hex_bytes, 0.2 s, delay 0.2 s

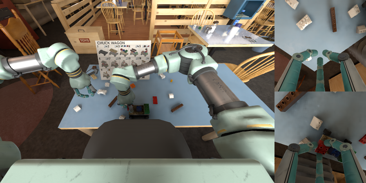R -50 501 273, 7 100 -3, 100 -7 -4, 26, tips 0 -17 143, 20 8 145, -22 10 145. L -278 429 319, 0 100 0, 97 0 -23, 16, tips 0 16 146, 14 -8 146, -13 -8 147. Base. Head 0 52. Camera 1289, 0 79 62, 100 0 0

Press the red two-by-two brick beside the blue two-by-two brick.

7FE80E809800800800ED9800800800800800800800800800800800800800800800E34800800800800800800800800800800800800800800
